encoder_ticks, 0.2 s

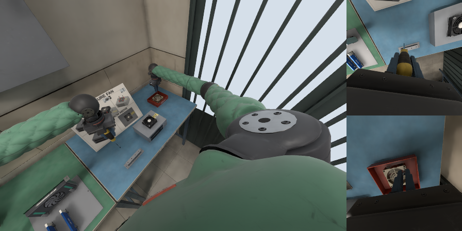R joints 52 41 -51 67 60 -89 0, 920 -475 81, 0 0 -100, 28 -96 0, 8. L joints 70 34 -81 127 75 -97 78, 557 18 260, 0 -1 -100, -22 -97 1, 29. Torso joints 879. Base. Head -38 50. Camera 127 -50 773, 50 -40 -77, -62 -79 0
2640,2517,1472,2806,2728,1037,2042,8,2850,2440,1122,3495,2902,945,2930,29,879,0,0,2048,1615,2616

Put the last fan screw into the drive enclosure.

2642,2519,1474,2811,2729,1030,2045,5,2850,2440,1123,3495,2902,945,2930,0,879,0,0,2048,1615,2616
